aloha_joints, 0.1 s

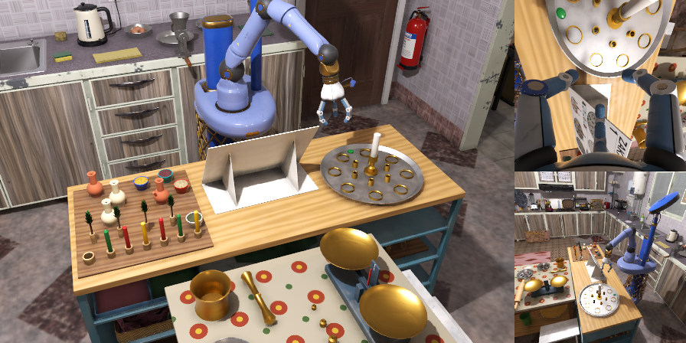R joints -51 24 -26 92 16 54 45, 505 284 242, 17 14 -97, 90 -43 10, 72, tips 0 -44 147, 38 22 147, -38 22 147. Torso joints 591. Base. Camera 1943 -516 1176, -76 26 -59, 32 95 0
[-0.892, 0.422, -0.449, 1.610, 0.276, 0.937, 0.793, 0.50, 0.000, -0.044, 0.147, 0.038, 0.022, 0.147, -0.038, 0.022, 0.147, 0.591, 0.000, 0.000, 0.000]

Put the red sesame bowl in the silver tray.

[-0.858, 0.304, -0.444, 1.778, 0.225, 0.903, 0.635, 0.51, 0.000, -0.044, 0.147, 0.038, 0.022, 0.147, -0.038, 0.022, 0.146, 0.591, 0.000, 0.000, 0.000]
